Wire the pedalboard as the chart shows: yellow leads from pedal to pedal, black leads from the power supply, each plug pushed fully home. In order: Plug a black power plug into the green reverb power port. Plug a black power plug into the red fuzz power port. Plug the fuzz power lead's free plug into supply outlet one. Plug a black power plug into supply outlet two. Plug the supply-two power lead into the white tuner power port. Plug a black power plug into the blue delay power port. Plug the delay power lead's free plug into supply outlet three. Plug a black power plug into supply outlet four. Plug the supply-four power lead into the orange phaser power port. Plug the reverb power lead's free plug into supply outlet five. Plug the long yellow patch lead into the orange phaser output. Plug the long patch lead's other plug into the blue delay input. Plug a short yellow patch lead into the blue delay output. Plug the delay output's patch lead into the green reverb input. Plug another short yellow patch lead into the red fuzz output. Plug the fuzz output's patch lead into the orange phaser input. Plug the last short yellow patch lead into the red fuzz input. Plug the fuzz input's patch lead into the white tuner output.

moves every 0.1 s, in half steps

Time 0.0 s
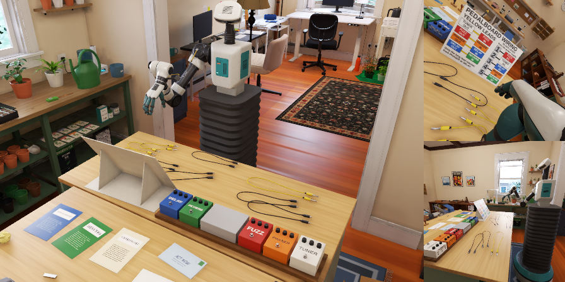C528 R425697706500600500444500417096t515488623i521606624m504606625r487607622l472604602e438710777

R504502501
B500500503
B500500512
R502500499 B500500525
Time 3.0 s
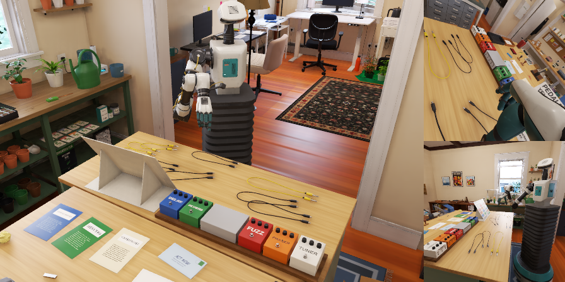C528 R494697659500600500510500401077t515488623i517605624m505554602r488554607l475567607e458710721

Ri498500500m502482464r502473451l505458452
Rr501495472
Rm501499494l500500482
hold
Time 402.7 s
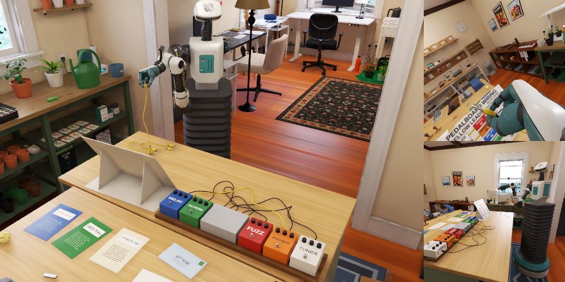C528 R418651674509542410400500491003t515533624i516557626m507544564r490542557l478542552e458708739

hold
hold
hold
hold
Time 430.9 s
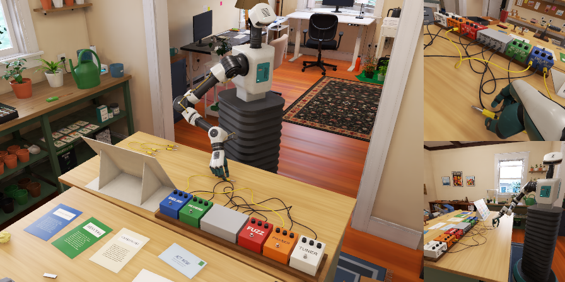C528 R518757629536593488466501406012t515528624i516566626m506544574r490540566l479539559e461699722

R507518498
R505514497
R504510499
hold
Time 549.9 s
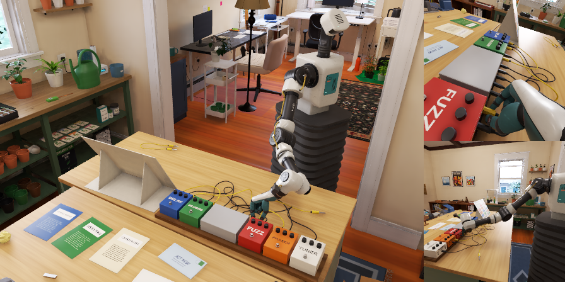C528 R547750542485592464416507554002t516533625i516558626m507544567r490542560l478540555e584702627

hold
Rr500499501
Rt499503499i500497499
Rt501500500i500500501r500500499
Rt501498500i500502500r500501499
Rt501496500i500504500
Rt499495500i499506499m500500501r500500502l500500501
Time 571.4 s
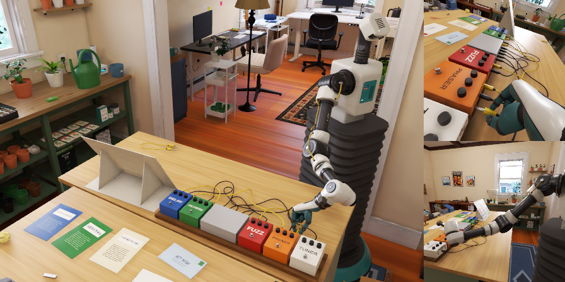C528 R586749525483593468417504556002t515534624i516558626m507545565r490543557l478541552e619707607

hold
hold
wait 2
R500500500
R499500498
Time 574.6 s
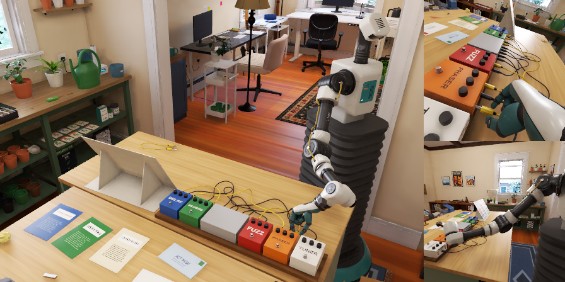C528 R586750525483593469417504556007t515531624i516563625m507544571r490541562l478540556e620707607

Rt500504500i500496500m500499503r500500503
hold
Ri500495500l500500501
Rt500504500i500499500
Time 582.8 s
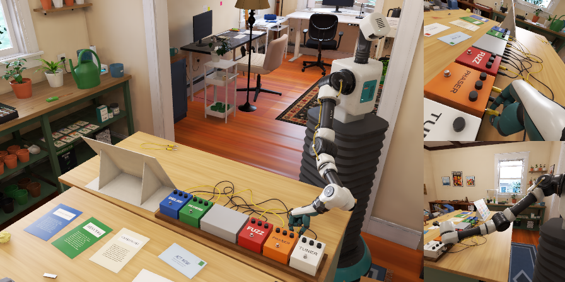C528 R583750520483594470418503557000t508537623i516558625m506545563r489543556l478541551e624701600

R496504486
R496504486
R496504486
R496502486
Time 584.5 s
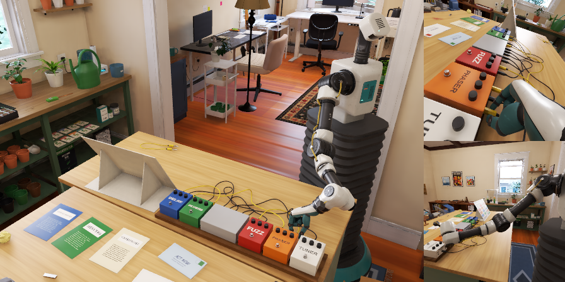C528 R583750521483593469417503556003t515534624i516559625m506544564r490542557l478541552e622703602

R507502511m500500503
Rm500500502r500499502l500499502
R504504507t499502500m500500502
Ri501496499r500500501
Rm500500502r500500501l501500501
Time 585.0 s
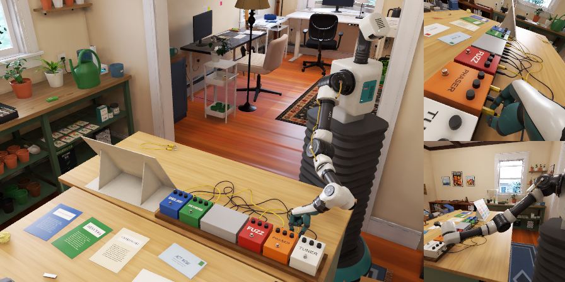C528 R584750522483593469417503556003t514534624i516559626m506544567r490541560l478540554e622704603

hold
Rr500500501
Rt500501499i500498499
Rt500500499i499500500m500500499r500500499l499500500
Rt500498500i500502500r500500499
Rt500496500i500504500
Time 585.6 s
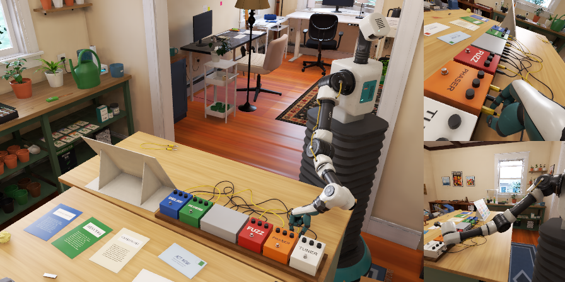C528 R584751522483594469417504556004t514533624i516560626m507544568r490541560l478540555e622704603

hold
hold
Ri499502500m500500502r500500502l501500502
Rt501500501i499501500m500499504l501499503
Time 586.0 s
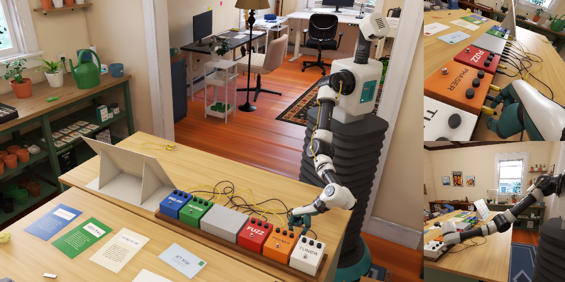C528 R584751522483594469417504556009t514529624i516563625m507544569r490541561l478540556e622704603

R503496505
R505490510t501500500m500500502r500500502
R512480516500496500500m500500502r500500502l500500501
R520470525500494500500r500500502l500500502
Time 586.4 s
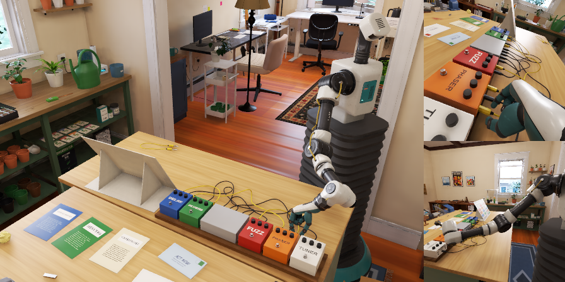C528 R585748524484594469416503555009t515530624i515564626m507543572r490541563l478539558e621705605

R532466533500486500500m500500502r500500502
R543466536500480500500
R554472535500472500500m500501501r500499501
R559478532500468500500r500499501l501500500
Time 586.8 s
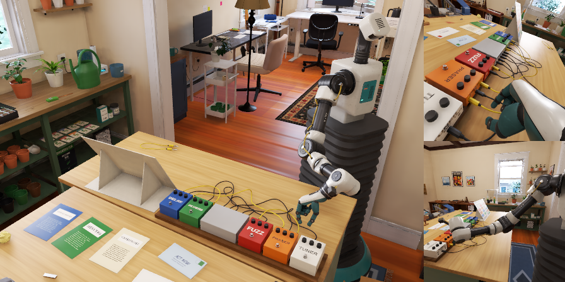C528 R594741530488593466409503542009t515529624i515564626m507543574r490541565l478539559e616710613

R560482531500464500500
R560482529498462499500
R560484529498462499500
R560486529500464500500
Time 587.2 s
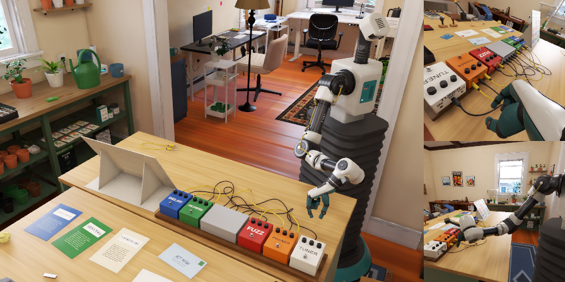C528 R606738536497593464402504517010t515529624i515564626m507544574r490540566l479539559e613715623

R558488530500464500500
R553490531499464502500
R547494531498462501500
R541500531498464499500
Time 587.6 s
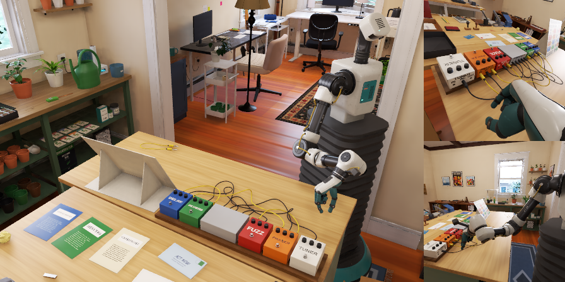C528 R616736541505593463400503492010t515529624i515564626m507544574r490540566l479539559e613719631

R534504533500462500500
R531508535500462500500
R529508534500462500500
R530508532498464499500
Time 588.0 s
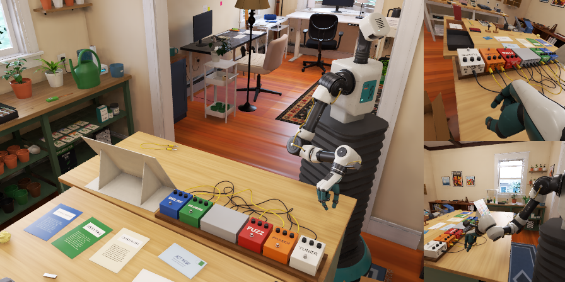C528 R622737548514593466405503468010t515529624i515564626m507544574r490540566l479539559e608720641

R530510532498464499500
R532510533500464500500
R530510532500462500500
R530508532500462500500
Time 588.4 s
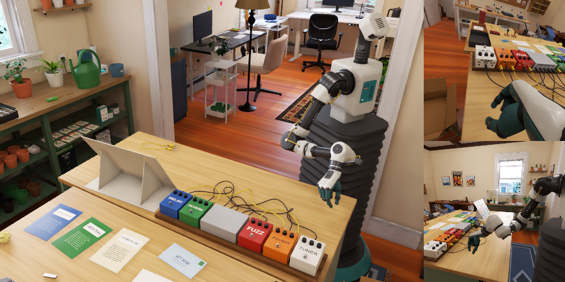C528 R628738555522593470416502445010t515529624i515564626m507544574r490540566l479539559e602718650

R528510531498462499500
R530508532498464499500
R530510532500464500500
R533510531500464500500
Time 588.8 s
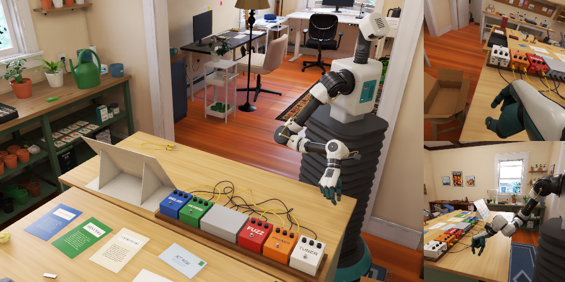C528 R634740561529593476433502426010t515529624i515564626m507544574r490540566l479539559e594714657

R533510531500464500500
R533510531498462499500
R533510531498462499500
R531512530500464500500
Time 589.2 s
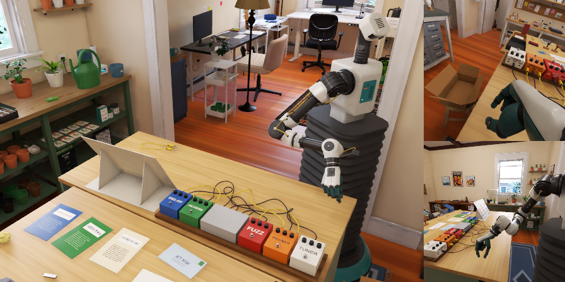C528 R639741568534593483454501411010t515529624i515564626m507544574r490540566l479539559e587708662

R533510531500464500500
R533510531499464502500
R533510529499464502500
R530508526500468500500
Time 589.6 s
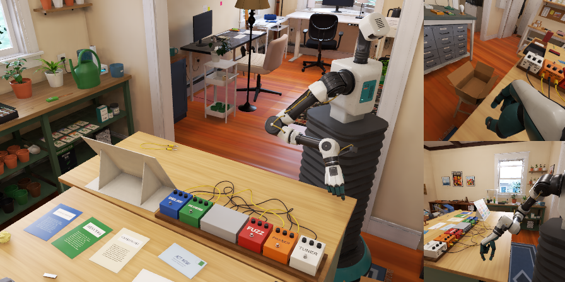C528 R645743574536593491476500403010t515529624i515564626m507544574r490540566l479539559e583704665

R523508520500474500500
R517506513500482500500
R513506506
R510504503
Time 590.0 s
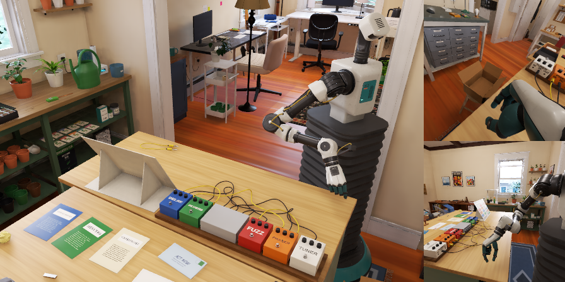C528 R647743577537593495486500401010t515529624i515564626m507544574r490540566l479539559e579700664

hold
hold
hold
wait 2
R507504498
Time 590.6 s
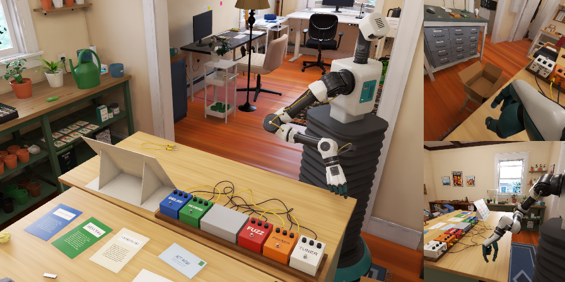C528 R647743577537593495486500401010t515529624i515564626m507544574r490540566l479539559e580701665

R509506497500498500500
R509506497
hold
hold
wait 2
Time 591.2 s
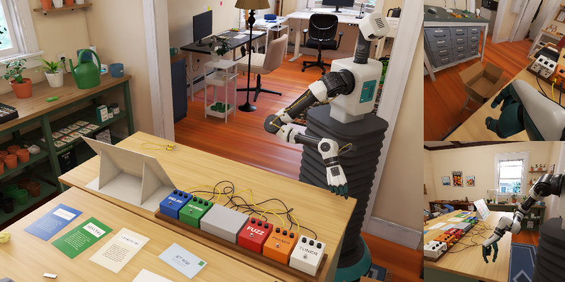C528 R648743577537593495487500401010t515529624i515564626m507544574r490540566l479539559e581702665

B499499500
B497498500
R504504499 B494496500
B492495500
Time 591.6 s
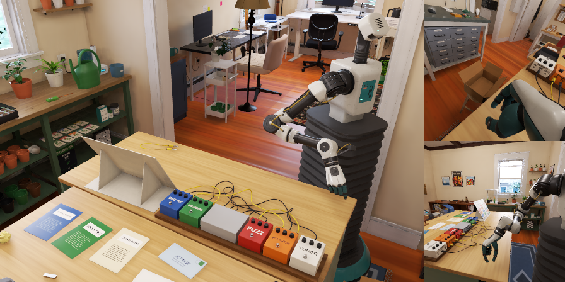C528 R646744577537593496487500401010t515529624i515564626m507544574r490540566l479539559e580702666

B490494500
B488492500
B486491500
B484490499
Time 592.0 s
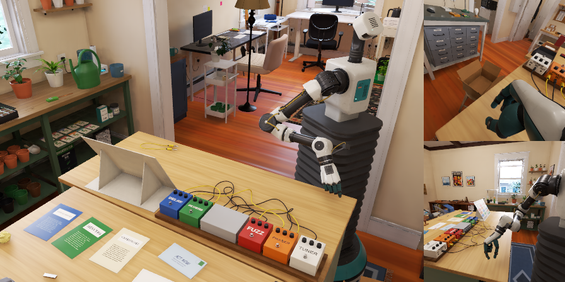C528 R641744581537593495487500401010t515529624i515564626m507544574r490540566l479539559e575702669

B482489499
B480487500
B479486500
B477485500
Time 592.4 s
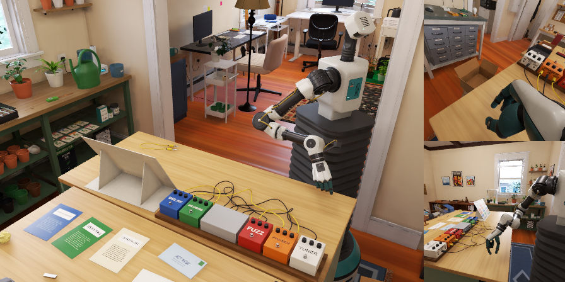C528 R633744586537593495487500401010t515529624i515564626m507544574r490540566l479539559e567702674

B475483499
B473482500
B471481500
B469481500
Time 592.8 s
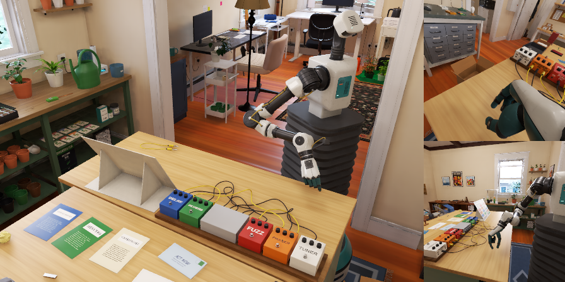C528 R621744593537593495487500401010t515529624i515564626m507544574r490540566l479539559e556702681

B468480499
B467479499
B465477499
B464477499
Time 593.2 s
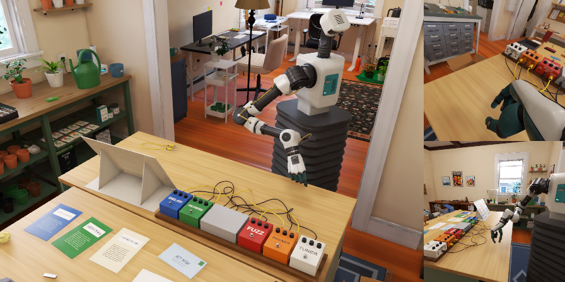C528 R607743601537593495487500401010t515529624i515564626m507544574r490540566l479539559e543702689

B463476499
B462475500
B460474500
B459474499
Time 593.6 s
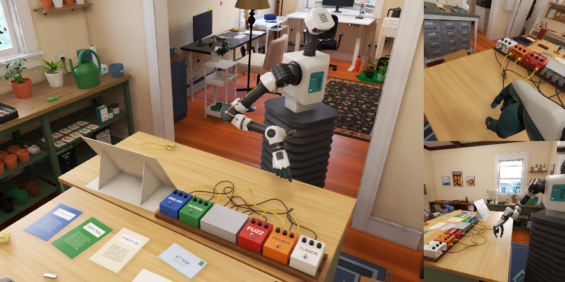C528 R590744611537593495487500401010t515529624i515564626m507544574r490540566l479539559e527702699

B458473499
B458473499
B457472499
B456472499
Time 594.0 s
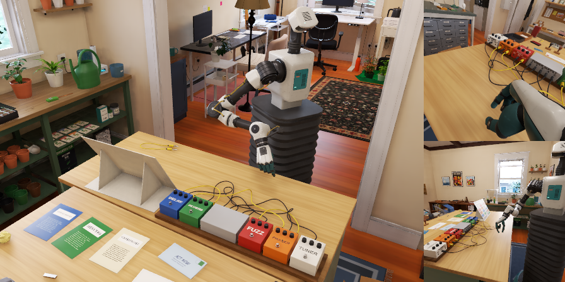C528 R573744622537593495486500401010t515529624i515564626m507544574r490540566l479539559e509702710

B456471500
B455471500
B454470499
B454470499
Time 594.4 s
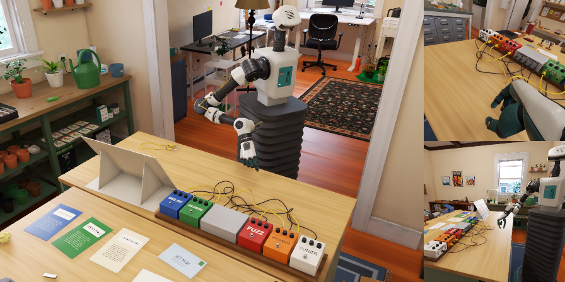C528 R554744634537593495486500401010t515529624i515564626m507544574r490540566l479539559e490702722

B454471499
B454470499
B454470499
B454470499
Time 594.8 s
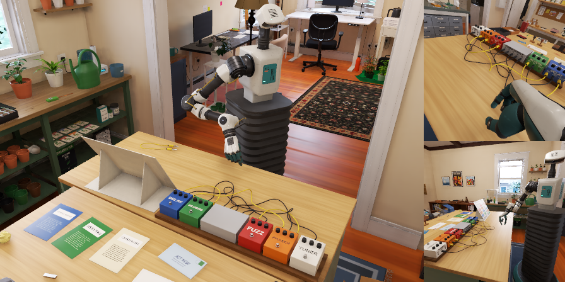C528 R534743646537593495486500401010t515529624i515564626m507544574r490540566l479539559e471702734

B454471500
B454470500
B455471499
B455471499
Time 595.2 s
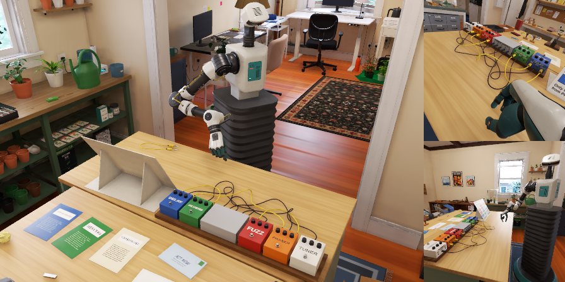C528 R515744658537593495486500401010t515529624i515564626m507544574r490540566l479539559e452702746

B455471499
B457472499
B457472499
B458473500
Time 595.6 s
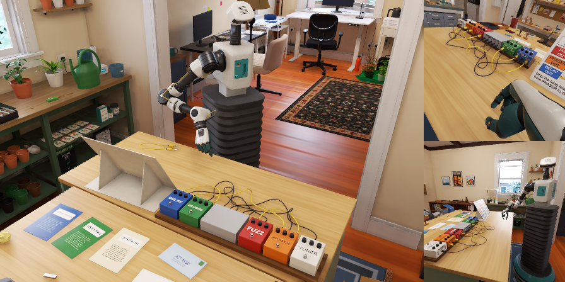C528 R497743669537593495485500401010t515529624i515564626m507544574r490540566l479539559e434702758

B459474500
B459474499
B460474499
B462475499
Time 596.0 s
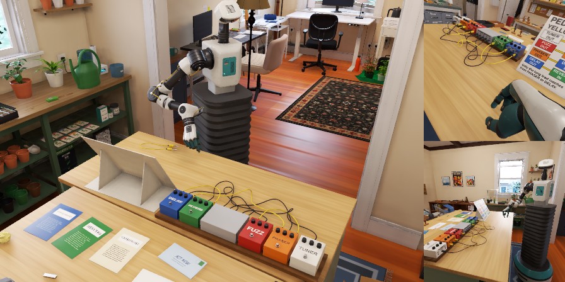C528 R480743680537593495485500401010t515529624i515564626m507544574r490540566l479539559e418702769

B463476500
B464477500
B466478499
B468479499
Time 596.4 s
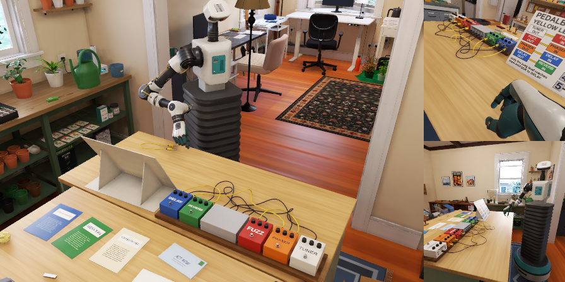C528 R465743689537593495485500401010t515529624i515564626m507544574r490540566l479539559e403703778

B469480499
B470481500
B472482500
B473483500
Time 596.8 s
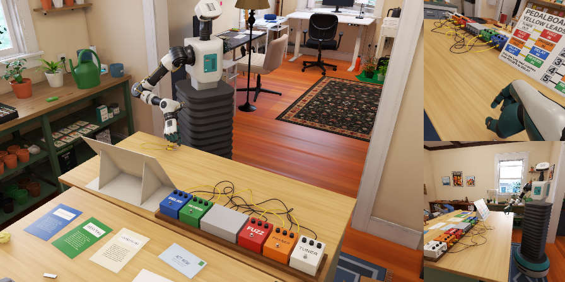C528 R453743697537593495485500401010t515529624i515564626m507544574r490540566l479539559e390703786

B475484499
B477485499
B479486500
B481487500
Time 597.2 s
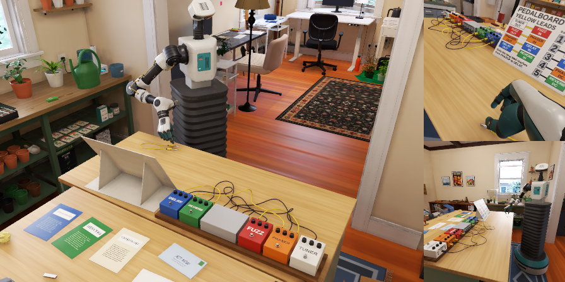C528 R445743702537593495485500401010t515529624i515564626m507544574r490540566l479539559e381703792

B483489500
B485490500
B486491500
B488493499
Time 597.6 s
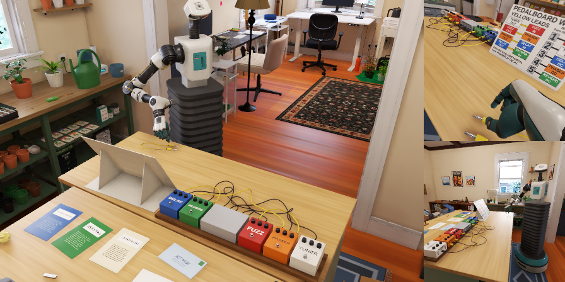C528 R438743706537593495485500401010t515529624i515564626m507544574r490540566l479539559e374703796

B491494499
B493495500
B495497500
B497498500
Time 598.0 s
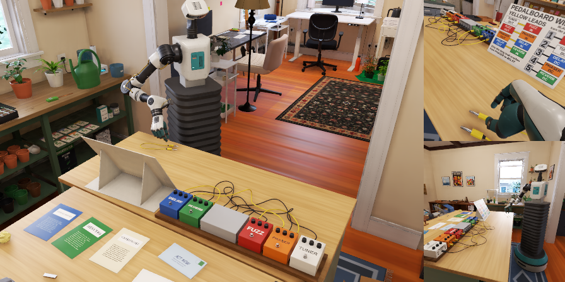C528 R435743708537593495485500401010t515529624i515564626m507544574r490540566l479539559e371703799

hold
hold
hold
R506506500t500498500i499502500
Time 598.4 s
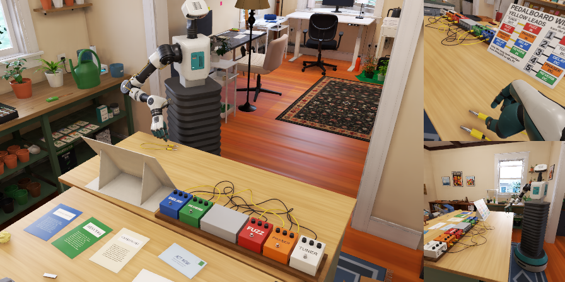C528 R435744708537593495485500401010t515529624i515564626m507544574r490540566l479539559e371702799

R506508500
R505512497i500501500
R506516495
R508522494
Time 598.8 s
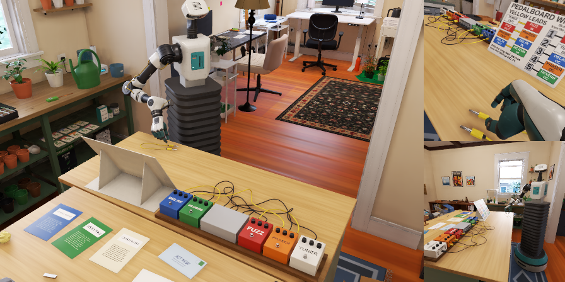C528 R435746708537593495485500401012t515527624i515565626m507544574r490540566l479539559e373705800

R510524495
R507526496
R507526496
R507524496
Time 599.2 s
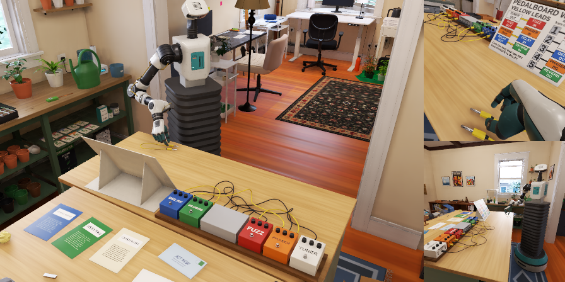C528 R436750707537593495485500401012t515527624i515565626m507544574r490540566l479539559e379710803

R508524494502500501500
R507524496
R507524496
R507524496500498500500
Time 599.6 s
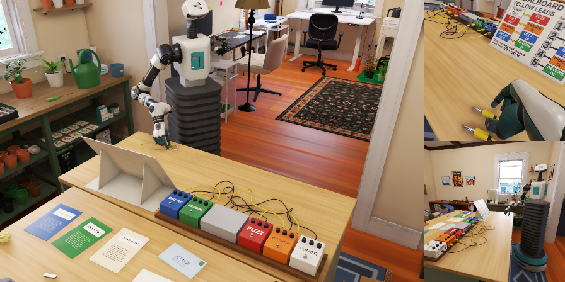C528 R437754706537593495485501401012t515527624i515565626m507544574r490540566l479539559e384713804

R507524496
R507524498
R507520498
R504516499
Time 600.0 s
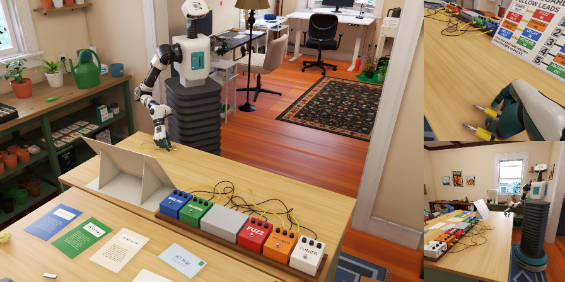C528 R438758706537593496486501401012t515527624i515565626m507544574r490540566l479539559e388716805

R502510499
hold
hold
Rt500505500i500495500
hold
